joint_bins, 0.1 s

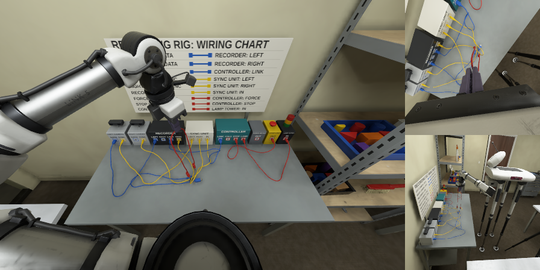R joints -89 110 59 123 -124 -92 2, 576 86 375, 13 -12 -98, -72 -70 -1, 2. Torso joints 679. Base. Head 0 46. Camera 250 0 672, 70 0 -72, 0 -100 0

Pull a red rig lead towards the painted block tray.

143 127 128 133 132 129 99 0 129 128 128 128 128 128
